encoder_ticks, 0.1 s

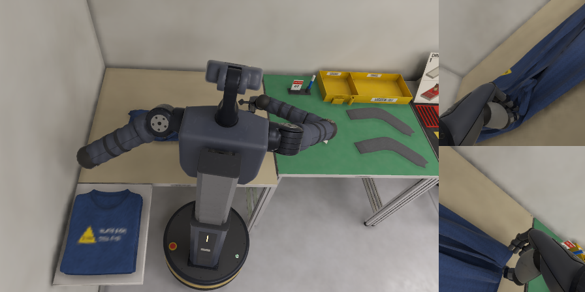R joints 52 44 -79 111 26 -67 66, 514 -133 69, 0 1 -100, 99 16 0, 35, tips 15 22 124, 21 72 125, 4 72 126, -13 72 122, -28 74 109. L joints -38 55 -9 138 0 -61 63, 303 297 31, 0 0 -100, -99 -16 0, 0, tips 15 -38 125, 23 -51 126, 3 -51 125, -13 -47 122, -28 -49 110. Torso joints 769. Base. Camera -618 9 1338, 57 0 -82, 12 -99 9
2645,2547,1151,3315,2345,1290,2795,35,15,22,124,21,72,125,4,72,126,-13,72,122,-28,74,109,1610,2677,1942,3618,2047,1357,2765,0,15,-38,125,23,-51,126,3,-51,125,-13,-47,122,-28,-49,110,769,0,0,2048

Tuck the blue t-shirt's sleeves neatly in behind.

2645,2547,1151,3315,2345,1291,2795,35,15,22,124,21,71,125,4,72,125,-13,72,122,-28,74,109,1612,2682,1947,3625,2055,1350,2765,0,17,-60,117,19,-39,121,4,-46,123,-13,-48,122,-28,-49,110,769,0,0,2048
